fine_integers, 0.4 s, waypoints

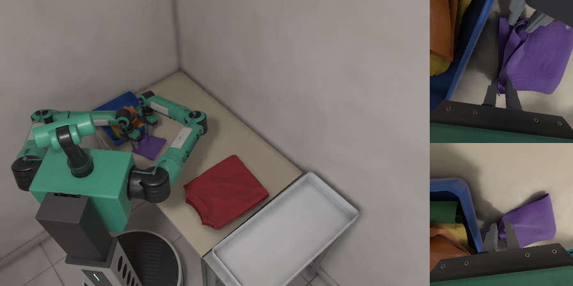R 608 -50 31, -30 4 -95, -57 -81 14, 16. L 510 5 26, -8 -12 -99, -40 -90 14, 16. Base. Camera -599 -552 1543, 61 7 -79, 11 -99 0
60823,-5012,3126,28985,-9529,-4609,1581,51006,472,2631,29372,-6303,-750,1608,0,0,0

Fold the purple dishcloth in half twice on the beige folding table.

61084,-4670,4267,30142,-9409,-4366,2081,51332,937,3776,30196,-7441,-221,2008,0,3,3
